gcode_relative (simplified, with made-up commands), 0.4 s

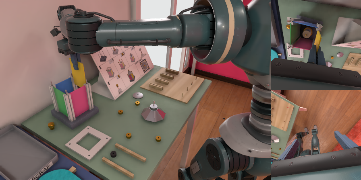R 357 -215 383, 0 0 -100, 0 -100 0, 110. L 342 618 217, 0 0 -100, 68 -74 0, 2. Base. Camera -458 493 614, 82 -12 -55, -15 -99 0

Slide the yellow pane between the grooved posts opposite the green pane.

T2 G91 G1 X0.6 Y0.0 Z-10.0 A0.0 B0.0 C0.0 S0.2
